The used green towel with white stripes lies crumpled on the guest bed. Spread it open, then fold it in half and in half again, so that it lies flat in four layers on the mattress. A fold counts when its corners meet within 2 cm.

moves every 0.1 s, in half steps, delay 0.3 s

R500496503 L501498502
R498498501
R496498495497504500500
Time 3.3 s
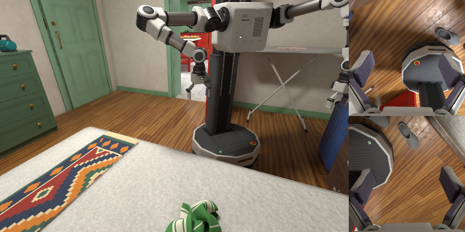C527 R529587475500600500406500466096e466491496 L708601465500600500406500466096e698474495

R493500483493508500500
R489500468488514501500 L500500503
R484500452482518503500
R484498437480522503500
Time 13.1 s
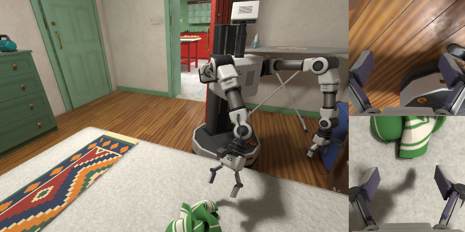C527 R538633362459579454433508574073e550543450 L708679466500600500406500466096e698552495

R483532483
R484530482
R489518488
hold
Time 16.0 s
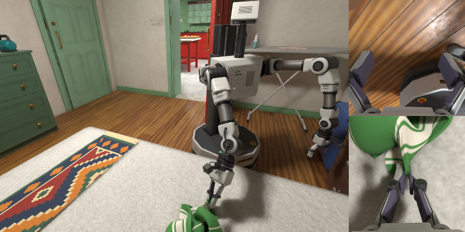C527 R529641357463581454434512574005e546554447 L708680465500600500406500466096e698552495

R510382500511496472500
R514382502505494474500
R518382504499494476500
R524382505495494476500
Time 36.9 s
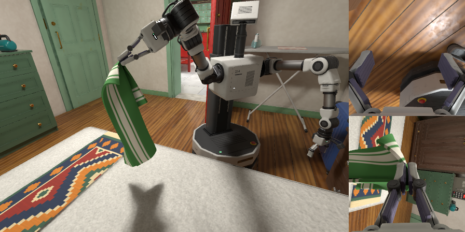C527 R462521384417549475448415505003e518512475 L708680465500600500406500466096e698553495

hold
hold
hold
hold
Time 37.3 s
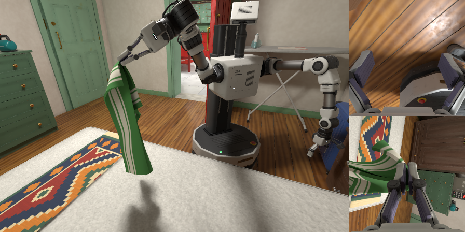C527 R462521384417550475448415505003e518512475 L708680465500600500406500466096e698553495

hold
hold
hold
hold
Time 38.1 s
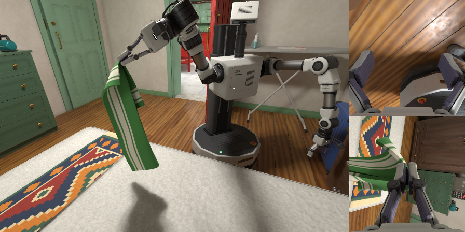C527 R462521384417549475448415505003e518512475 L708680465500600500406500466096e698553495

hold
hold
hold
hold
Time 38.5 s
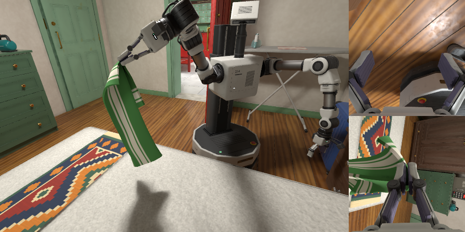C527 R462521384417550475448415505003e518512475 L708680465500600500406500466096e698553495

hold
hold
hold
hold
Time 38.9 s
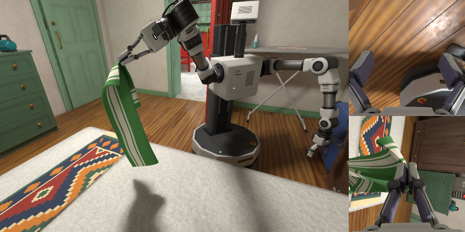C527 R462521384417549475448415505003e518512475 L708680465500600500406500466096e698553495

hold
hold
hold
hold
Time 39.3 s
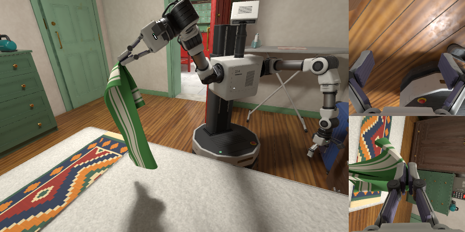C527 R462521384417550475448415505003e518512475 L708680465500600500406500466096e698553495

hold
hold
hold
hold
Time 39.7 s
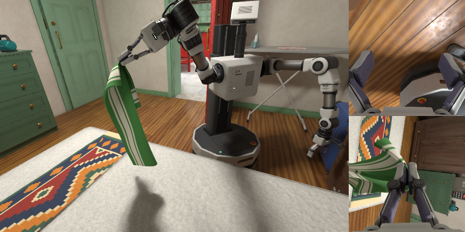C527 R462521384417550475448415505003e518512475 L708680465500600500406500466096e698553495

hold
hold
hold
hold
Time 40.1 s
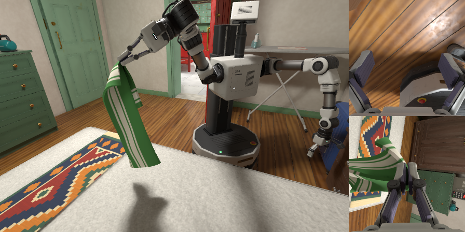C527 R462521384417550475448415505003e518512475 L708680465500600500406500466096e698553495

hold
hold
hold
hold
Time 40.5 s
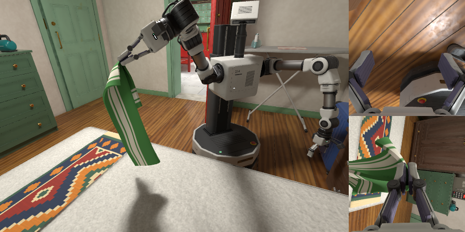C527 R462521384417550475448415505003e518512475 L708680465500600500406500466096e698553495

hold
hold
hold
hold
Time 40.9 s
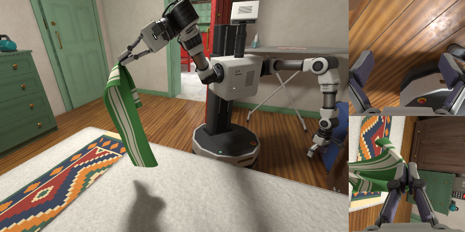C527 R462521384417549475448415505003e518512475 L708680465500600500406500466096e698553495

hold
hold
hold
hold
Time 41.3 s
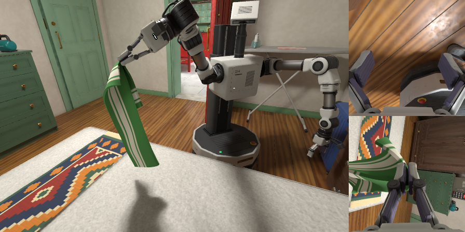C527 R462521384417550475448415505003e518512475 L708680465500600500406500466096e698553495

hold
hold
hold
hold
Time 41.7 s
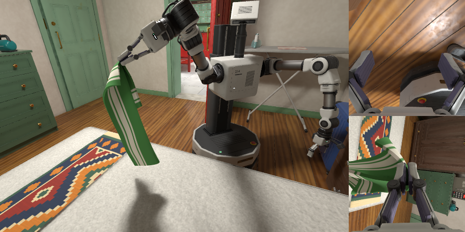C527 R462521384417550475448415505003e518512475 L708680465500600500406500466096e698553495

hold
hold
hold
hold
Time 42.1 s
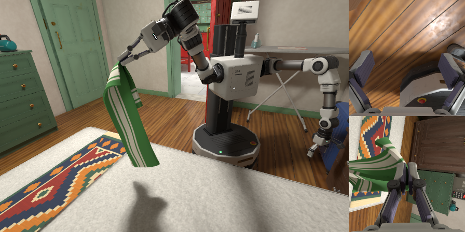C527 R462521384417550475448415505003e518512475 L708680465500600500406500466096e698553495

hold
hold
hold
hold
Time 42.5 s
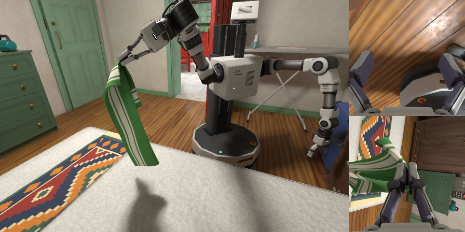C527 R462521384417550475448415505003e518512475 L708680465500600500406500466096e698553495

hold
hold
hold
hold
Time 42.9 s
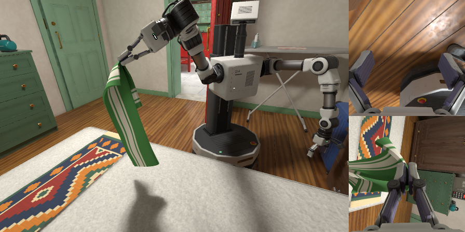C527 R462521384417549475448415505003e518512475 L708680465500600500406500466096e698553495

hold
hold
hold
hold
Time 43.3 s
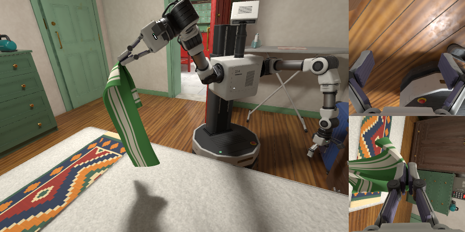C527 R462521384417550475448415505003e518512475 L708680465500600500406500466096e698553495

hold
hold
hold
hold
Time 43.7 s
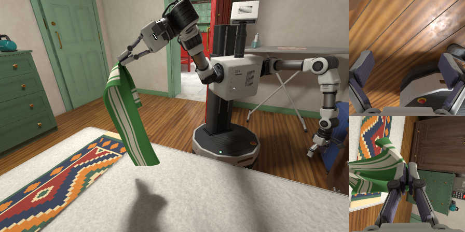C527 R462521384417550475448415505003e518512475 L708680465500600500406500466096e698553495

hold
hold
hold
R524498502489504498500
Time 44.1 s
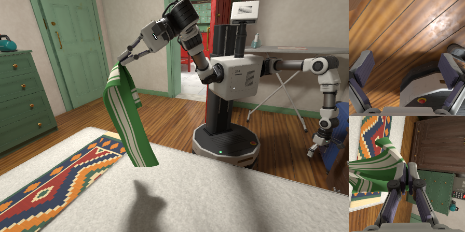C527 R462521384417550475448415505003e518512475 L708680465500600500406500466096e698553495

R547498500480506493500
R564498500477506485500
R564498500479506475500
R563500498479506468500
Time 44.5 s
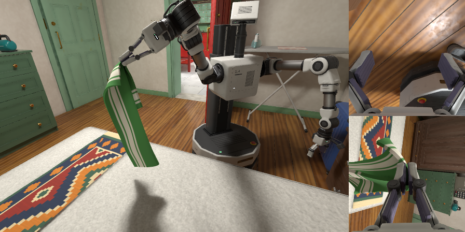C527 R465522384417549474447416509003e518511475 L708679465500600500406500466096e698553495

R562502496481506464500
R563500498480504463500
R564500500481504461500
R564500500483504463500
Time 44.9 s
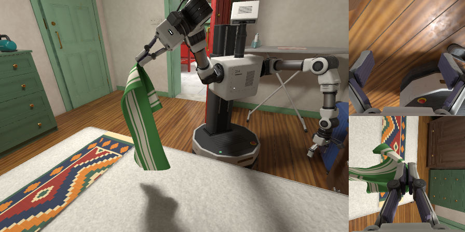C527 R477522383424558470435428523003e522507477 L708680465500600500406500466096e698553495

R563500498483504463500
R563502498483504463500
R562502499481504461500
R563502498483504460500
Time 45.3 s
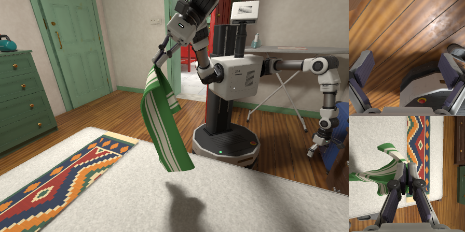C527 R490523382439571464421448533003e525505478 L708680466500600500406500466096e698553495

R563502498484506462500
R562504499490510463500
R562506499494514462500
R559508499497514462500
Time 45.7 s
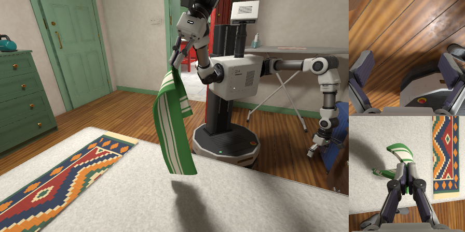C527 R502524381456579457412474540003e526502480 L708679466500600500406500466096e698553495

R559508499497516462500
R557508500497516462500
R560508500499516461500
R557508500499516461500
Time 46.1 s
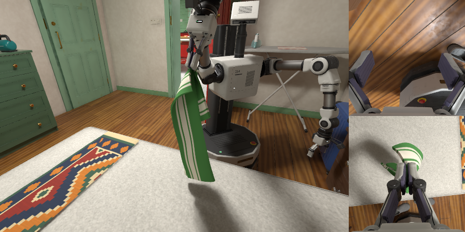C527 R513525380473586457413497549003e529503479 L708680465500600500406500466096e698553495

R557508500499516461500
R557508500499516461500
R557508500497516462500
R559508499497516460500
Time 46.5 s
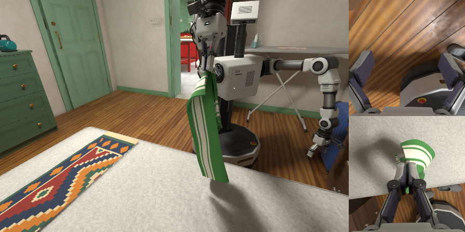C527 R525527379490590459421518559003e531504477 L708680465500600500406500466096e698552495

R554508500497516460500
R550508500500516460500
R544506500502514459500
R542504499504512458500
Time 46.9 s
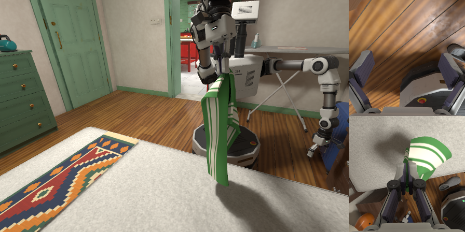C527 R536529379508590458435537567003e531503477 L708680465500600500406500466096e698552495

R536502501505510459500
R524500502503506473500
hold
hold
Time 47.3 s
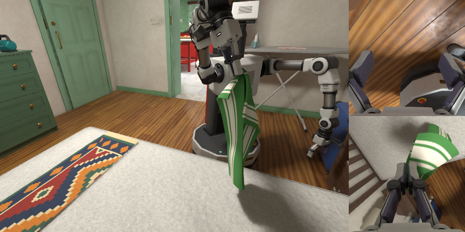C527 R545531378528586458454550573003e530503478 L708680465500600500406500466096e698552495

hold
hold
hold
hold
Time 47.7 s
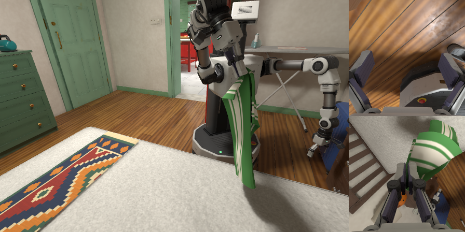C527 R547531378534584458459553574003e528504478 L708680465500600500406500466096e698552495

hold
hold
R501498504500502497500
hold
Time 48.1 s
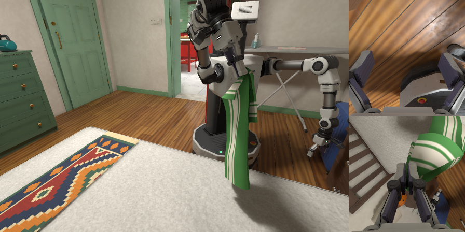C527 R547531378534584458459553574003e528504478 L708680465500600500406500466096e698552495

hold
R502496503500500500500
hold
hold
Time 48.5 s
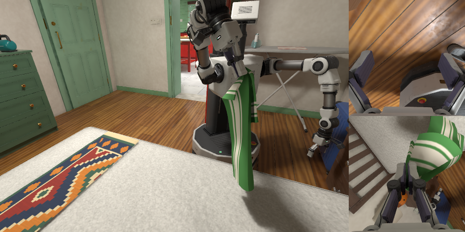C527 R546531378535584458460553574003e528504478 L708680465500600500406500466096e698552495

R500498503
hold
hold
hold
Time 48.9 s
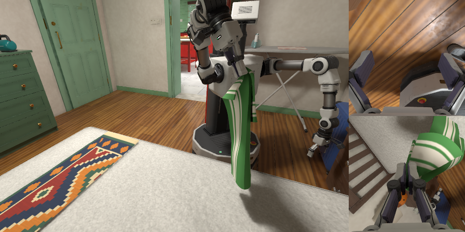C527 R547531378535584458460553574003e528504478 L708680465500600500406500466096e698552495

hold
hold
hold
hold
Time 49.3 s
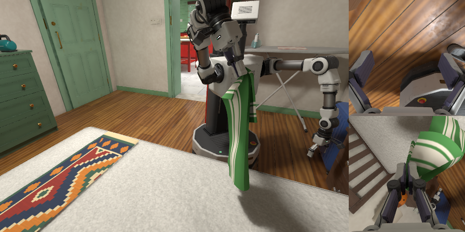C527 R546531378535584458460553574003e528504478 L708680465500600500406500466096e698552495

hold
hold
hold
hold
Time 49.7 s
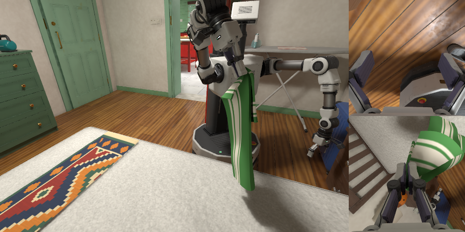C527 R546531378535584458460553574003e528504478 L708680465500600500406500466096e698552495

hold
hold
hold
hold
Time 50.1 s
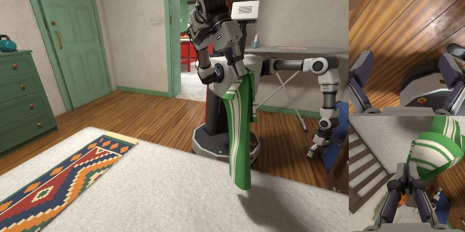C527 R546531378535584458460553574003e528504478 L708680465500600500406500466096e698552495

hold
hold
hold
hold
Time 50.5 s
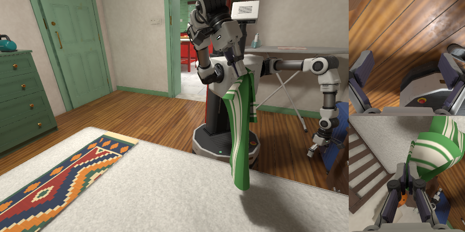C527 R546531378535584458460553574003e528504478 L708680465500600500406500466096e698552495

hold
hold
hold
hold
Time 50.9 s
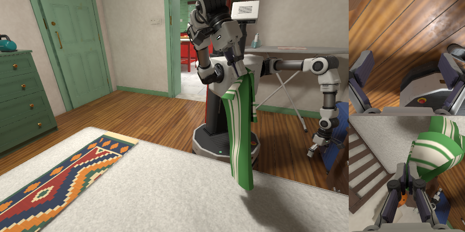C527 R546531378535584458460553574003e528504478 L708680465500600500406500466096e698552495

hold
hold
hold
hold
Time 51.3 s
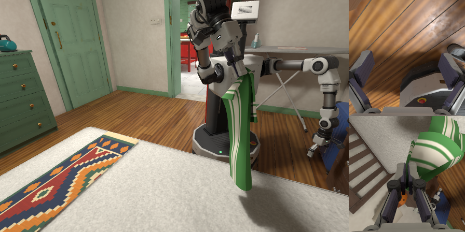C527 R546531378535584458460553574003e528504478 L708680465500600500406500466096e698552495

hold
hold
hold
hold
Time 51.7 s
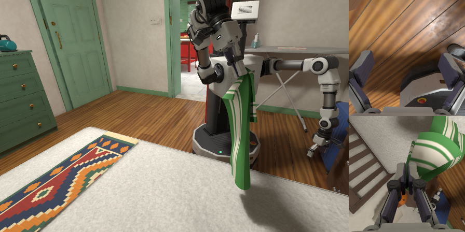C527 R546531378535584458460553574003e528504478 L708680465500600500406500466096e698552495

hold
hold
hold
hold
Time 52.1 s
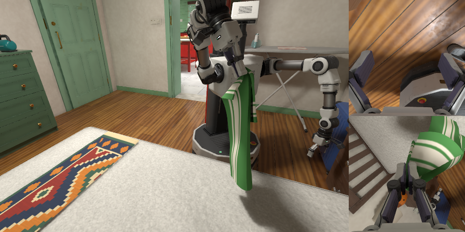C527 R546531378535584458460553574003e528504478 L708680465500600500406500466096e698552495

hold
hold
hold
hold
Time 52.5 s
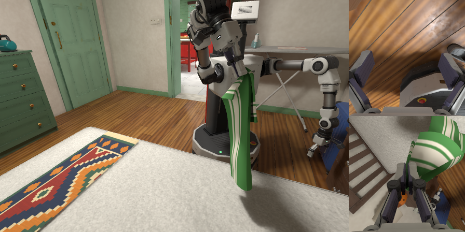C527 R546531378535584458460553574003e528504478 L708680465500600500406500466096e698552495

hold
hold
hold
hold
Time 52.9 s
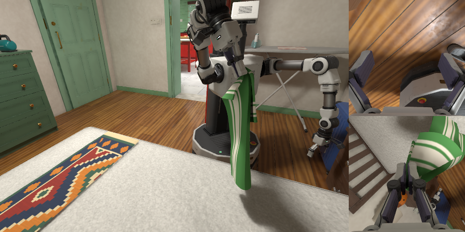C527 R546531378535584458460553574003e528504478 L708680465500600500406500466096e698552495

hold
hold
hold
hold
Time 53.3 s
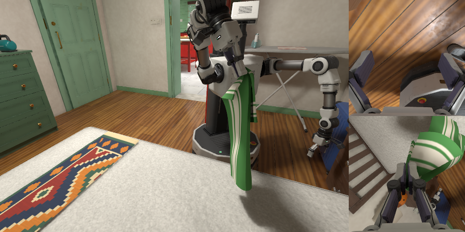C527 R546531378535584458460553574003e528504478 L708680465500600500406500466096e698552495

hold
hold
hold
hold
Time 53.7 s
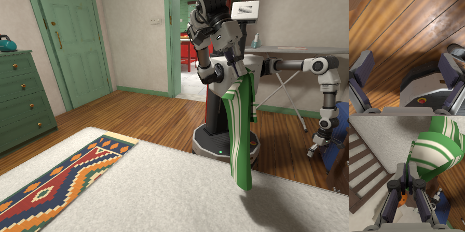C527 R546531378535584458460553574003e528504478 L708680465500600500406500466096e698552495

hold
hold
hold
hold
R491532514511506492500
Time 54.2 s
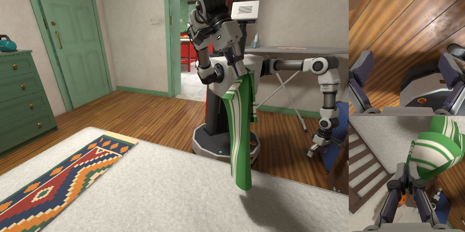C527 R546531378535584458460553574003e528504478 L708680465500600500406500466096e698552495

R479566525524512485500
R468590531532516486500
R463594535532516493500
R460592537532514499500
R453588537532512499500
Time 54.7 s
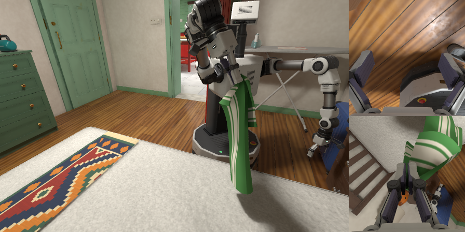C527 R544540381538586465467548581003e525505478 L708680466500600500406500466096e698553495

R443580537534510495500
R434576539532506489500
R430568539528504484500
R427566539524504482500
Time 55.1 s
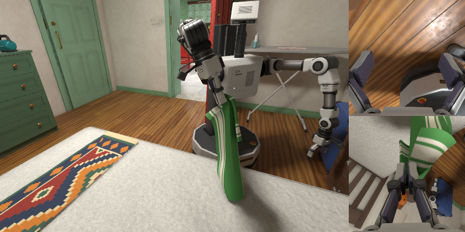C527 R535558387538591480476530592003e517509478 L708679466500600500406500466096e698553495

R425564540522504479500
R424564539519504479500
R424564539511504477500
R424566539504502475500
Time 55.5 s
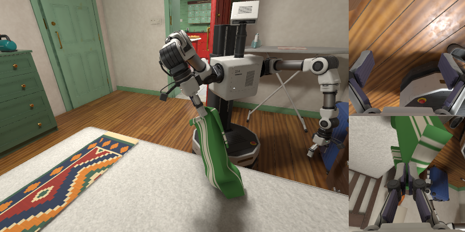C527 R521572394547588495482516597003e506518476 L708679465500600500406500466096e698553495

R427566539498500477500
R427566539497500480500
R429566538497500482500
R427566539497500482500
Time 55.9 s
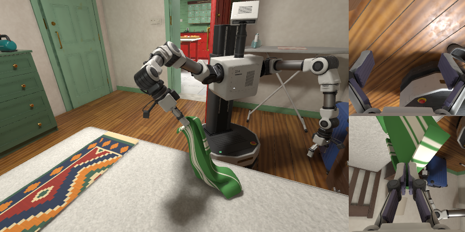C527 R506585401562579499486512598003e492531478 L708679466500600500406500466096e698553495

R427566539493498483500
R427566539487498485500
R429566538486496491500
R433566537489496498500
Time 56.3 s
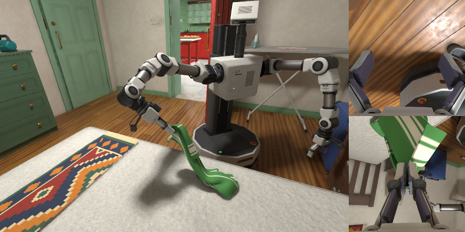C527 R491599408571570497487517598003e481543482 L708680465500600500406500466096e698553495

R437564536489496506500
R441560534488498507500
R447554532481500501500
R451550528474502492500
